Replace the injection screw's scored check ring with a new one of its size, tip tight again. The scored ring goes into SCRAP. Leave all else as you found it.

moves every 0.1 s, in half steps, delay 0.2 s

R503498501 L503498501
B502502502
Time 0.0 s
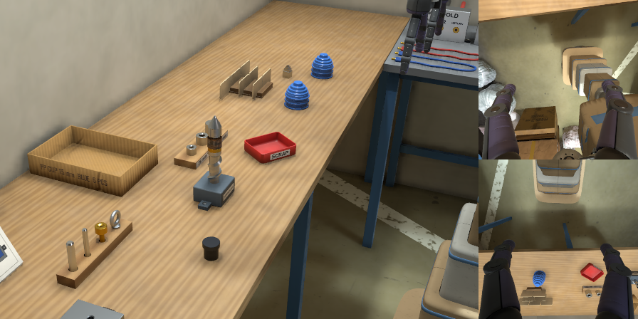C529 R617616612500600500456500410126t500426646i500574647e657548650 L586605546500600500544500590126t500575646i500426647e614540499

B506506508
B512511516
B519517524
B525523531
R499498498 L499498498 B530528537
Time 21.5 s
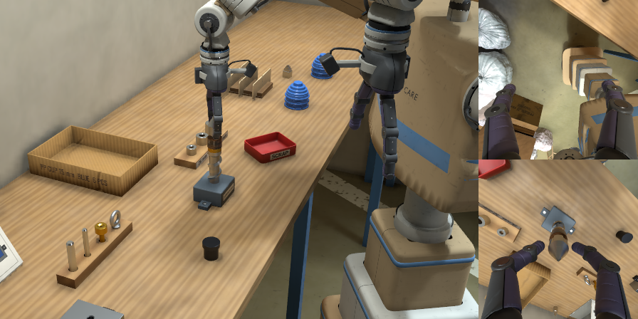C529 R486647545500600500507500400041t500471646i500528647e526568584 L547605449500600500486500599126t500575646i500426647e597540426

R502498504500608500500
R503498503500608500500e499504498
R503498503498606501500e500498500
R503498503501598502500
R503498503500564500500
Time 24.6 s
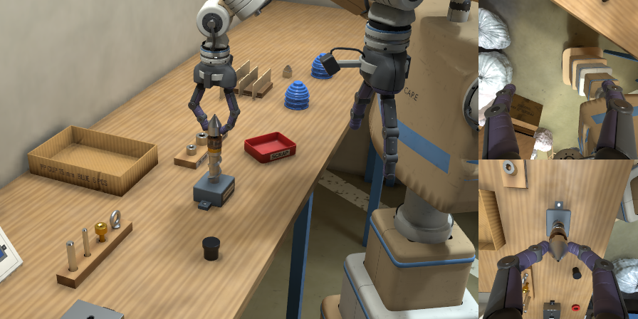C529 R487647546501600500596499473024t500480646i500520647e529563584 L547605449500600500486500599126t500575646i500426647e597540426

R503498503500394500500e500502496
R503498503500390500500e501502497
R503498503498392501500e499502498
R503496503498390501500e497504499
R501496502500390500500
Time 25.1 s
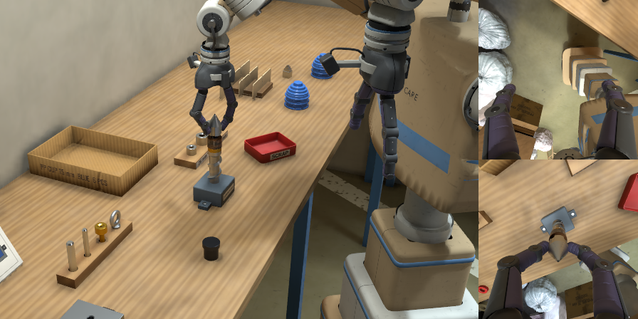C529 R487647546501600500572499569024t500480646i500520647e529563584 L547605449500600500486500599126t500575646i500426647e597540426

R501498502500392500500e501502493
R503496503498392501500e496506500
R503496503498390501500e496504502
R503498501500390500500
R503498503500416500500
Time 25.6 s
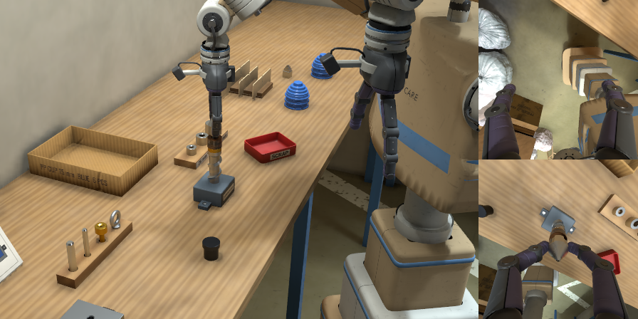C529 R487647547500600500477500597024t500480646i500520647e529563584 L547605449500600500486500599126t500575646i500426647e597540426

R503496503500458500500
hold
hold
hold
R503498503498504501500t500508497i500487495
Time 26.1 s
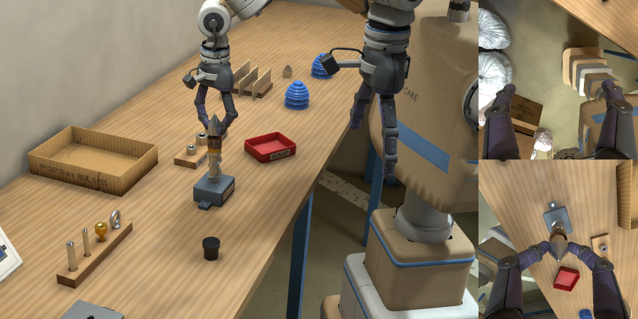C529 R486647547500600501426500567024t500480646i500520647e531561583 L547605449500600500486500599126t500575646i500426647e597540426

R503498503498506501500t500501500i500499500
R503498503500510500500t500498500i500502500
R502498504500520500500t500496500i500504500
R501498502500554500500t500492500i500508500
R503498501500588500500t500492500i500507499
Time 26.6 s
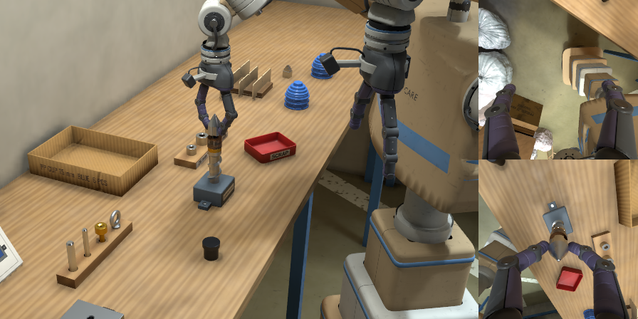C529 R486647547500600500431500572028t500478646i500522647e530561584 L547605449500600500486500599126t500575646i500426647e597540426

R503500503500604500500t500496500i500504499
R503498503500606500500
R503498503500608500500t500501500
R504498505500606500500
R502498504500608500500e495510493
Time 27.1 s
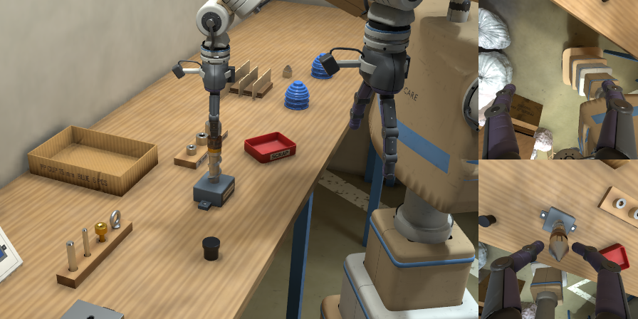C529 R487647547500600500510500600042t500471646i500528646e528565585 L547605449500600500486500599126t500575646i500426647e597540426

R503498503500608500500e500502491
R503498503500608500500e500502491
R503498503500610500500e500504491
R503498503500606500500e500502491
R503498503500606500500e499502494
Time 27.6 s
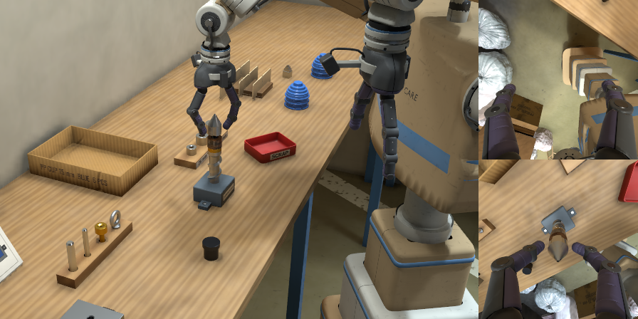C529 R487647546500600500590500543041t500471646i500528646e526567585 L547605449500600500486500599126t500575646i500426647e597540426

R503498503500608500500e499504494
R503498503500606500500e499504494
R503498503500608500500e500502496
R503498503500608500500e500504496
R502498504500606500500e500504496
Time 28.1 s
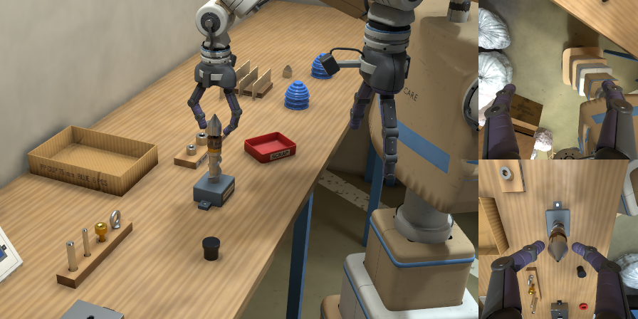C529 R487647545500600500584500446041t500471646i500528646e526568584 L547605449500600500486500599126t500575646i500426647e597540426

R502498504500606500500e498506496
R502498504500608500500e500502496
R503498503500608500500e501500497
R503498503500608500500e499504498
R503498503498608501500e497506499
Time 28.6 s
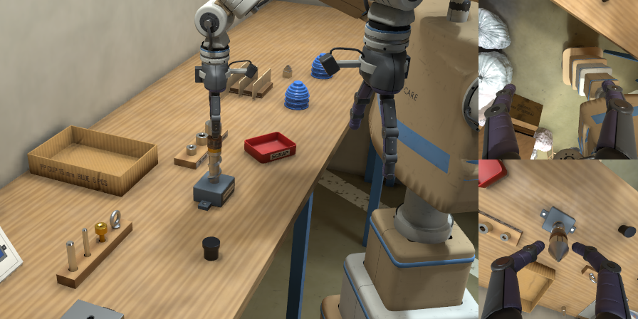C529 R486647545500600500498500400041t500471646i500528646e526568584 L547605449500600500486500599126t500575646i500426647e597540426

R502498504498606501500e497504499
R502498504500606500500e500502496
R503498503500606500500e499502494
R503498501500600500500
R503498503500562500500
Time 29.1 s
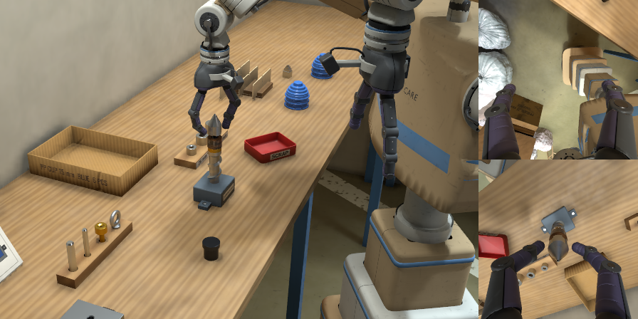C529 R486647546500600500413500450041t500471646i500528646e526568584 L547605449500600500486500599126t500575646i500426647e597540426

hold
hold
hold
Rt500505500i500496500
hold
Rt500505500i500496500
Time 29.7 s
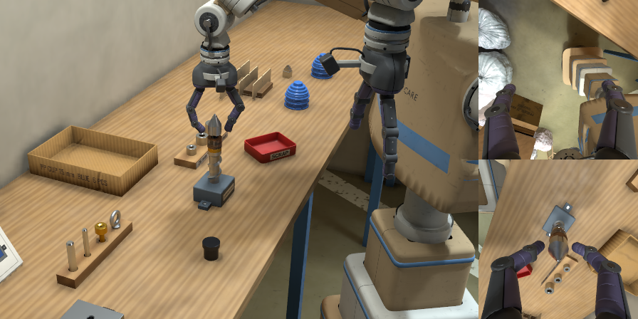C529 R486647546500600500401500485041t500471646i500528646e526569584 L547605449500600500486500599126t500575646i500426647e597540426

Rt500505500i500496500
Rt500505500i500496500
Rt500505500i500496500
Rt500499500i500496500
Rt500503499i500496499
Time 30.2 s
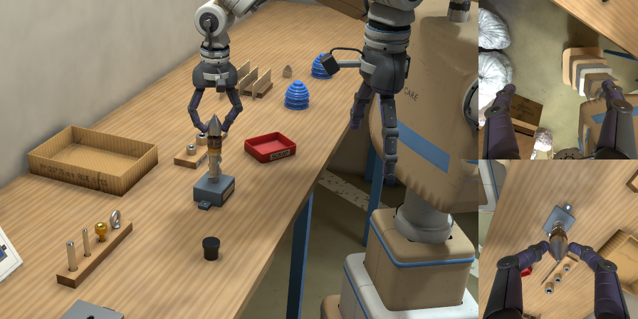C529 R486647546500600500401500485027t500479646i500522646e526569584 L547605449500600500486500599126t500575646i500426647e597540426

Rt500510497i500487496
Rt500517494i500480492
R503498503498476501500t500518493i500478491
R503496501498432501500t500518493i500477491
R501496502500402500500e514480492
R501496502501392502500
R503496501500392500500
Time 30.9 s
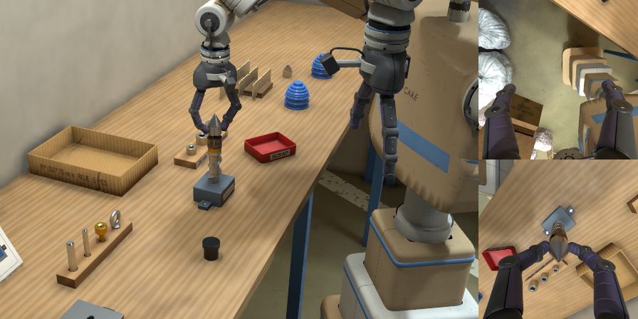C529 R486647546500600500412500453023t500480646i500520646e526568585 L547605449500600500486500599126t500575646i500426647e597540426

R503496501500392500500
R503496501498394501500e504496498
R503496501498394501500e497504499
R503496501500392500500e498506496
R503496501500390500500
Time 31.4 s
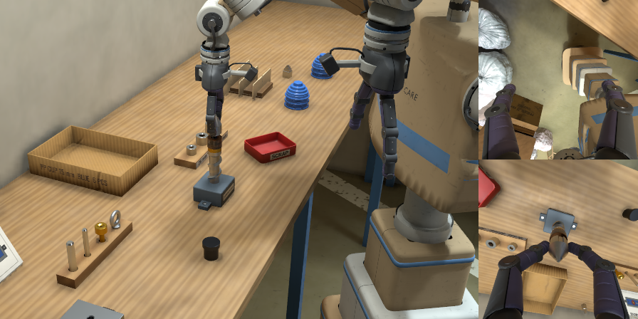C529 R486647545500600500495500400023t500480646i500520646e529563584 L547605449500600500486500599126t500575646i500426647e597540426

R504496500500388500500e500502496
R504496500500390500500
R503496503500392500500e498504496
R505496502500390500500e497508497
R503496503500392500500
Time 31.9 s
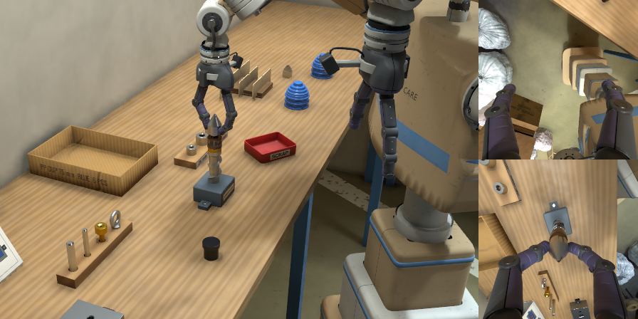C529 R487647546500600500584500445023t500480646i500520646e529563584 L547605449500600500486500599126t500575646i500426647e597540426

R503496503500390500500e501502497
R503496503500390500500e497506499
R503496503500392500500
R503496503500390500500e499504498
R503496503500392500500e496508500
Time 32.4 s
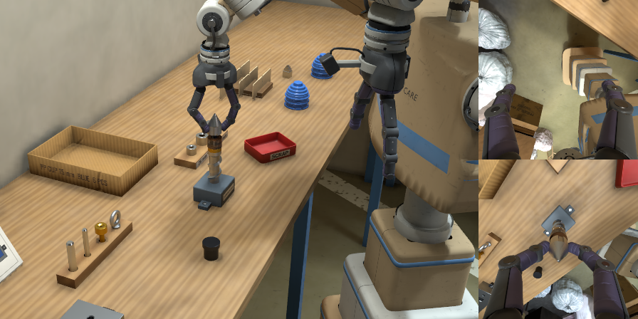C529 R487647546501600500590499544023t500481646i500520646e529563584 L547605449500600500486500599126t500575646i500426647e597540426

R503496503500392500500
R504496505500392500500e501500497
R504496505500392500500e496508500
R502496504499394498500e497508499
R502496504500390500500e499504498
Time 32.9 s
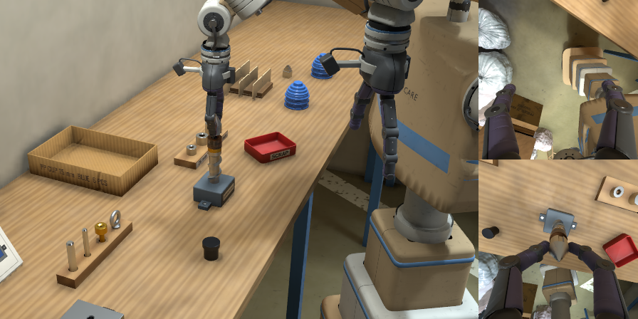C529 R487647547500600501508499600023t500480646i500520646e530562584 L547605449500600500486500599126t500575646i500426647e597540426

R503496503498390501500
R502496504500416500500
R502496504500458500500
hold
hold
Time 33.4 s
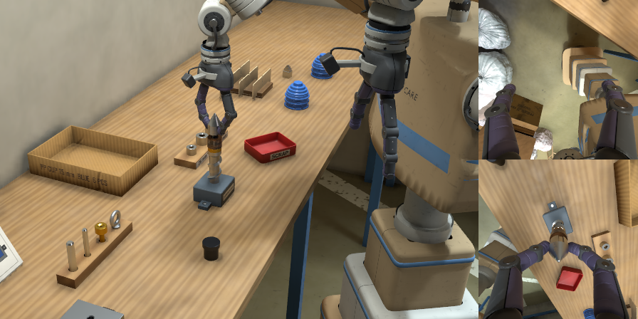C529 R486646547500600501427499569023t500481646i500520646e530562583 L547605449500600500486500599126t500575646i500426647e597540426

hold
hold
R502496504500502500500t500509497i500488496
R502496504500506500500t500499500i500499500
R502498504500510500500t500498500i500502500
R503498503500520500500t500496500i500504500
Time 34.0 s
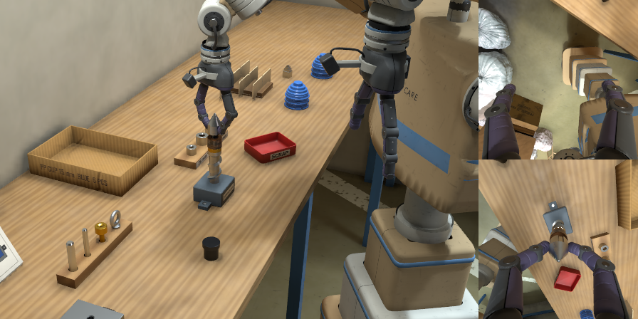C529 R486646547500600500427500568024t500480646i500520646e530561584 L547605449500600500486500599126t500575646i500426647e597540426

R503498503500552500500t500493500i500508500
R503498503500584500500t500493499
R503498503500600500500t500496500i500504500
R503498503500604500500t500499500i500501500
R503498503500602500500
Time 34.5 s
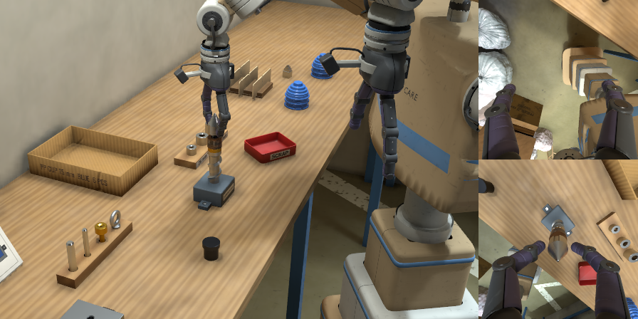C529 R486646547500600500468500595040t500471646i500528647e529563584 L547605449500600500486500599126t500575646i500426647e597540426

R505498502500604500500
R503498501500602500500e497510493
R503500503500600500500
R503498503500604500500e501500493
R503498503500604500500
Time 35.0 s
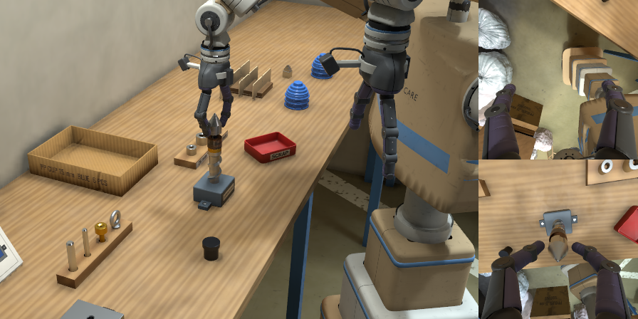C529 R487646547500600500560500580041t500471646i500528647e527567585 L547605449500600500486500599126t500575646i500426647e597540426

R503496503500604500500e500502491
R503498503500604500500e501500493
R503498503500604500500e501500493
R503498503500600500500e499504494
R503498503500604500500e499504494
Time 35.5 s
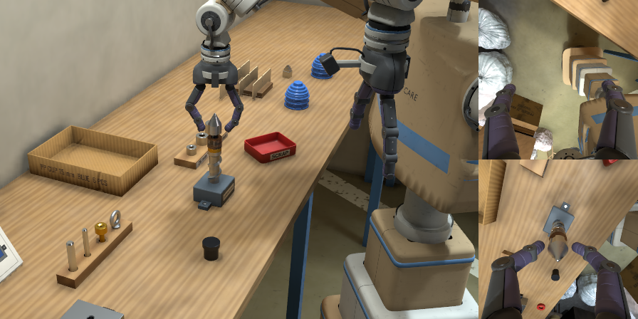C529 R487646546500600500600500493041t500471646i500528647e527567585 L547605449500600500486500599126t500575646i500426647e597540426

R503498503500604500500e500504496
R503498503500600500500e500502496
R502498504500602500500e500502496
R502498504500602500500e500504496
R503498503500604500500e501504497
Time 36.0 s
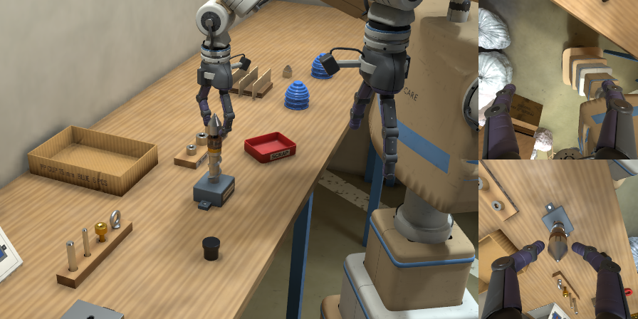C529 R487646545500600500550500414041t500471646i500528647e527567584 L547605449500600500486500599126t500575646i500426647e597540426

R503498503498602501500e497504499
R502498504498594501500e499502498
R502498506500562500500
R503498503
hold
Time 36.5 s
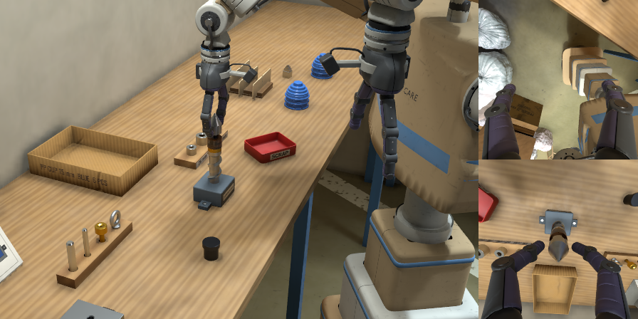C529 R486646546500600500462500407041t500471646i500528647e527567585 L547605449500600500486500599126t500575646i500426647e597540426

hold
Rt500506500i500495500
hold
Rt500506500i500495500
Rt500506500i500495500
Rt500506500i500495500
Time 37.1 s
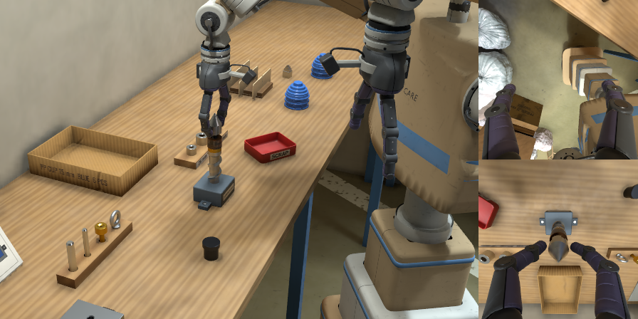C529 R486646545500600500459500409033t500476646i500525647e527567584 L547605449500600500486500599126t500575646i500426647e597540426

Rt500501500i500495500
Rt500505498i500493498
Rt500513495i500481493
Rt500522491i500471487
Rt500523490i500469485
R503496503500494500500t500523490i500469485
R503496503500456500500
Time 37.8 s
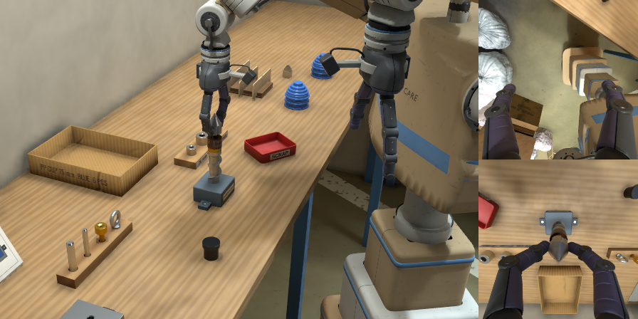C529 R486646546500600500459500409024t500480646i500520646e527567584 L547605449500600500486500599126t500575646i500426647e597540426

R503496503498416501500
R503496501498400501500
R503496501500396500500
R503496501500394500500
R503496501500394500500e504494494
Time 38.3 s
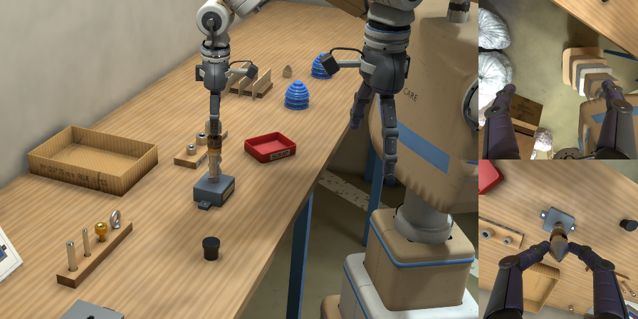C529 R486646545500600499500499400023t500481646i500520646e528565585 L547605449500600500486500599126t500575646i500426647e597540426

R504496500500394500500e500502496
R504496500500396500500e498504496
R505496502500396500500e498504496
R505496502500394500500
R505496502500394500500e500502496
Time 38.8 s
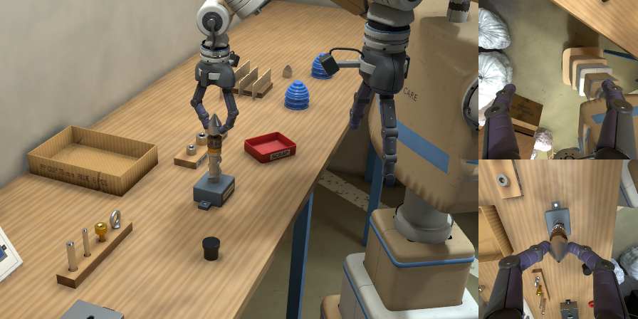C529 R487646546500600500589500454023t500481646i500520646e529563584 L547605449500600500486500599126t500575646i500426647e597540426

R505496502500396500500
R505496502500394500500e498504496
R505496502500396500500e497508497
R505496502500396500500e497506497
R505494502500394500500e498504496
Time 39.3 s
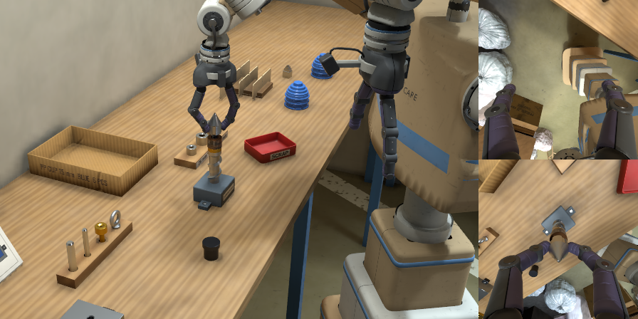C529 R487646546500600500586500551023t500481646i500520646e530562584 L547605449500600500486500599126t500575646i500426647e597540426

R503494503500398500500
R504492505499396498500e503498497
R504492505500396500500e499502498
R503492503500396500500e499504498
R504490505500396500500e500502496
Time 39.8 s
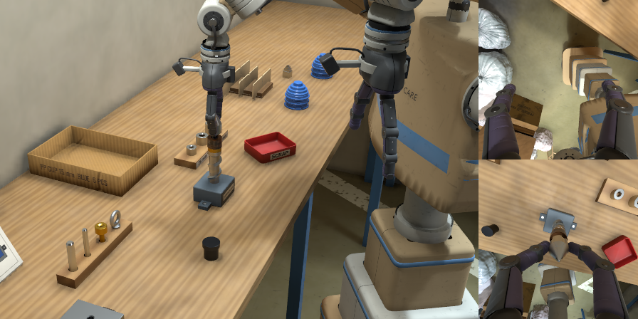C529 R487646547500600501504499600023t500481646i500520646e530562584 L547605449500600500486500599126t500575646i500426647e597540426

R503494503500404500500e502500495
R502496504500440500500
hold
R502498504500498500500
hold
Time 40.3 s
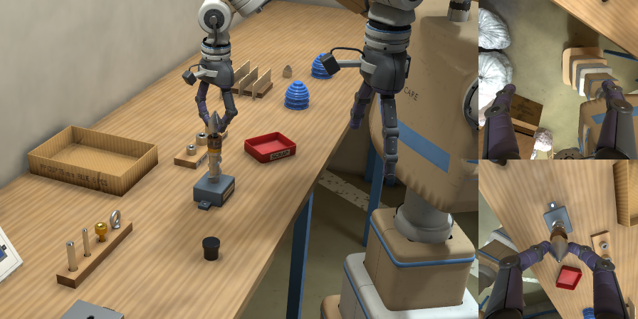C529 R486645547500600501427499569023t500481646i500520646e530561584 L547605449500600500486500599126t500575646i500426647e597540426

R503494503
R503480503
R503468507500504500500
R510462533500512500500
R519466564498518501500
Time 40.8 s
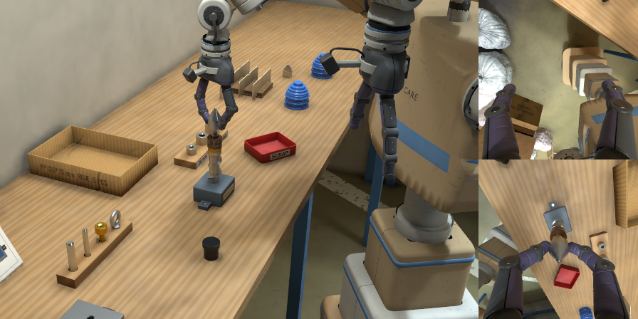C529 R486643547500600501427499568023t500481646i500520646e531561583 L547605449500600500486500599126t500575646i500426647e597540426

R526484589498522501500
R528504599499524498500
R527526597501524497500e490514594
R524542586502524499500e485530585
R519564564502524499500e481538563
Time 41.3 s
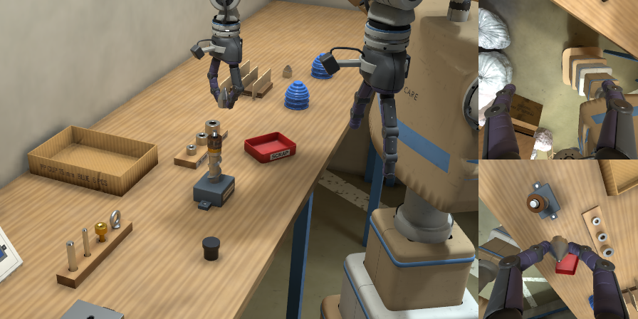C529 R492639567500600500441500581023t500481646i500520646e533554602 L547605450500600500486500599126t500575646i500426647e597540426

R513582540500524500500e472554541
R510594522500524500500e464570527
R505600511500524500500
R504602505500524500500
R503598503500524500500
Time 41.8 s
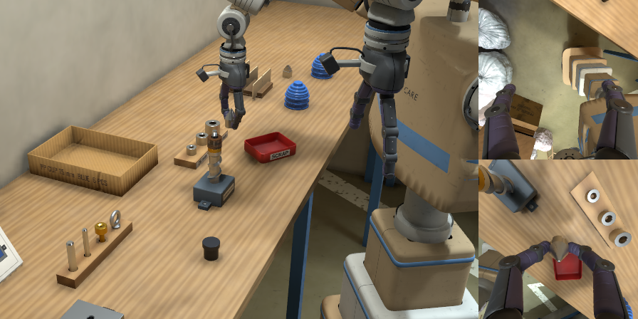C529 R495661580500600500461500592023t500481646i500520646e526567619 L547605449500600500486500599126t500575646i500426647e597540426

R503580501501518502500
R502564499499512503500e483558496
R502542499498506501500e489544500
R503524501e494526496
R503508501
